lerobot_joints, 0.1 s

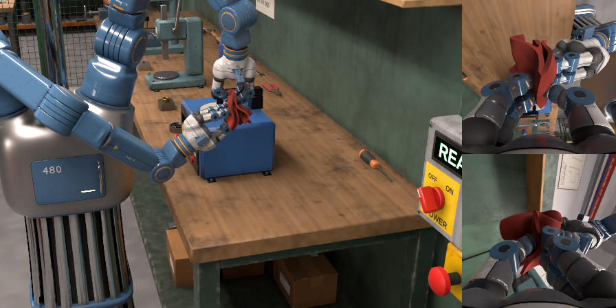R joints -23 110 33 81 -76 -78 -20, 233 408 1136, 0 82 57, 0 -57 82, 0, tips 0 -14 117, 14 9 120, -16 8 119. L joints -32 14 -77 121 -15 54 54, 237 430 1189, -26 1 -97, -4 -100 0, 6, tips 0 15 113, 16 -14 114, -15 -13 115. Torso joints 363. Camera 1710 8 1682, -88 25 -40, 27 96 0
{"right_j1.pos": -22.9, "right_j2.pos": 109.9, "right_j3.pos": 32.8, "right_j4.pos": 81.0, "right_j5.pos": -75.8, "right_j6.pos": -77.7, "right_j7.pos": -20.0, "right_grip.pos": 0, "right_thumb_x.pos": 0.0, "right_thumb_y.pos": -13.9, "right_thumb_z.pos": 117.3, "right_index_x.pos": 14.3, "right_index_y.pos": 8.7, "right_index_z.pos": 119.9, "right_middle_x.pos": -15.6, "right_middle_y.pos": 7.8, "right_middle_z.pos": 119.4, "left_j1.pos": -32.1, "left_j2.pos": 13.7, "left_j3.pos": -77.4, "left_j4.pos": 120.9, "left_j5.pos": -14.9, "left_j6.pos": 53.7, "left_j7.pos": 54.2, "left_grip.pos": 6, "left_thumb_x.pos": 0.0, "left_thumb_y.pos": 15.1, "left_thumb_z.pos": 112.7, "left_index_x.pos": 15.6, "left_index_y.pos": -14.4, "left_index_z.pos": 114.5, "left_middle_x.pos": -15.0, "left_middle_y.pos": -13.3, "left_middle_z.pos": 114.6, "t1.pos": 362.7}

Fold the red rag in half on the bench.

{"right_j1.pos": -22.6, "right_j2.pos": 109.4, "right_j3.pos": 32.8, "right_j4.pos": 81.8, "right_j5.pos": -75.7, "right_j6.pos": -77.8, "right_j7.pos": -20.3, "right_grip.pos": 0, "right_thumb_x.pos": 0.0, "right_thumb_y.pos": 1.6, "right_thumb_z.pos": 107.5, "right_index_x.pos": 14.9, "right_index_y.pos": -1.9, "right_index_z.pos": 114.5, "right_middle_x.pos": -15.5, "right_middle_y.pos": -1.3, "right_middle_z.pos": 114.3, "left_j1.pos": -31.9, "left_j2.pos": 13.8, "left_j3.pos": -77.3, "left_j4.pos": 120.9, "left_j5.pos": -14.8, "left_j6.pos": 53.6, "left_j7.pos": 54.1, "left_grip.pos": 0, "left_thumb_x.pos": 0.0, "left_thumb_y.pos": 11.3, "left_thumb_z.pos": 111.1, "left_index_x.pos": 15.4, "left_index_y.pos": -12.1, "left_index_z.pos": 113.3, "left_middle_x.pos": -15.0, "left_middle_y.pos": -10.1, "left_middle_z.pos": 112.9, "t1.pos": 362.7}
